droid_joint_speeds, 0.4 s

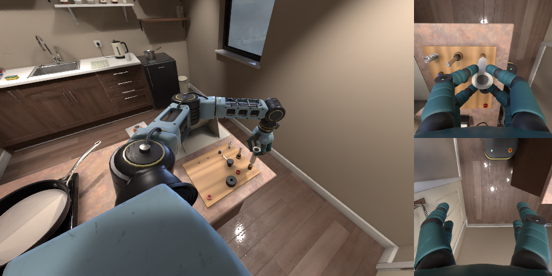R joints -31 146 33 94 -44 77 120, 485 -240 1285, 0 0 -100, 0 100 0, 112, tips 19 -66 131, 19 66 131, -19 66 131, -19 -66 131. L joints 74 55 -79 89 81 -88 123, 517 300 1078, 0 0 -100, 0 -100 0, 11, tips 19 12 130, 19 -15 130, -19 -15 130, -19 13 130. Torso joints 874. Base. Head 58 45. Camera 98 70 1577, 37 60 -71, 85 -53 0

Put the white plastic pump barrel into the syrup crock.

[0.00, 0.00, 0.00, 0.00, 0.00, 0.00, 0.00, 0.00, 0.000, 0.000, 0.000, 0.000, 0.000, 0.000, 0.000, 0.000, 0.000, 0.000, 0.000, 0.000, 0.11, 0.01, 0.08, 0.03, 0.06, -0.17, 0.01, 1.00, 0.000, 0.000, 0.000, 0.000, 0.000, 0.000, 0.000, 0.000, 0.000, 0.000, 0.000, 0.000, 0.000, 0.000, 0.000, 0.000, 0.00, 0.00]
